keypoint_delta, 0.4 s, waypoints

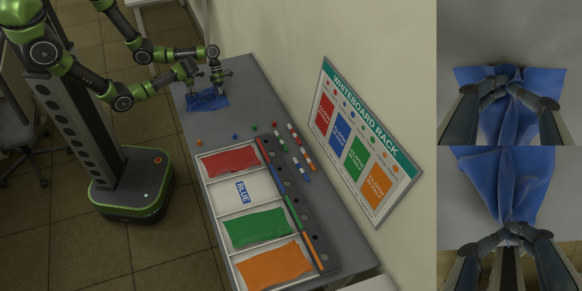R -211 1163 1271, -2 100 -1, 29 0 -96, 0, tips 0 -8 142, 12 2 144, -12 4 144. L -63 1217 1319, 0 100 2, 29 2 -96, 0, tips 0 4 140, 12 -9 144, -12 -11 145. Base. Camera 1227, -4 78 62, 100 6 0

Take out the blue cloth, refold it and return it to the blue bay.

R496492499503501499503501499t500518489i500483491m500486493 L501478502501500499501500499t500485492i500517492m500517493
